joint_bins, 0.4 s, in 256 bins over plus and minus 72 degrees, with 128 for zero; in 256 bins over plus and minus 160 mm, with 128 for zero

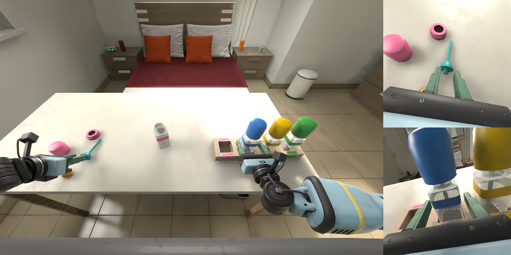R joints 76 57 -93 129 -37 -75 -78, 505 -224 63, 98 3 -17, 3 -100 0, 72. L joints 83 95 -82 129 38 -37 56, 447 427 52, 65 -6 -76, -9 -100 0, 28. Torso joints 383. Base. Head 0 49. Camera 201 0 503, 66 0 -75, 0 -100 0

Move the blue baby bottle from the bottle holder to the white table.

130 126 130 123 131 131 128 167 131 134 138 133 147 122 116 99 128 128 128 128 128 128
